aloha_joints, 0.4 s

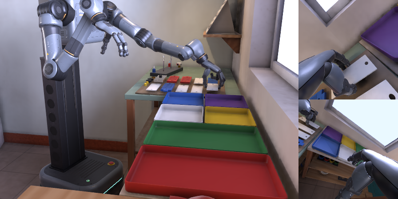R joints 11 18 -3 143 14 -115 20, 454 -247 1041, 0 0 -100, 100 0 0, 96, tips 17 -13 122, 29 106 123, 6 107 125, -18 107 121. L joints 54 14 -36 42 14 -58 51, 779 169 842, 0 0 -100, -96 -28 0, 52, tips 16 -13 123, 27 -81 125, 6 -82 124, -13 -40 63. Torso joints 667. Base. Camera 1195 -1297 1198, -46 85 -28, 88 48 0
[0.948, 0.241, -0.620, 0.732, 0.243, -1.005, 0.883, 0.54, 0.016, -0.013, 0.123, 0.027, -0.081, 0.125, 0.006, -0.082, 0.124, -0.013, -0.040, 0.063, 0.198, 0.314, -0.051, 2.502, 0.252, -2.008, 0.346, 1.00, 0.017, -0.013, 0.122, 0.029, 0.106, 0.123, 0.006, 0.107, 0.125, -0.018, 0.107, 0.121, 0.667, 0.000, 0.000, 0.000]

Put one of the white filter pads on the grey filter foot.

[0.947, 0.251, -0.609, 0.767, 0.244, -1.037, 0.875, 0.38, 0.017, -0.025, 0.123, 0.026, -0.073, 0.124, 0.006, -0.075, 0.123, -0.013, -0.040, 0.060, 0.198, 0.314, -0.051, 2.503, 0.252, -2.008, 0.346, 1.00, 0.017, -0.013, 0.122, 0.029, 0.106, 0.124, 0.006, 0.107, 0.125, -0.018, 0.107, 0.121, 0.667, 0.000, 0.000, 0.000]
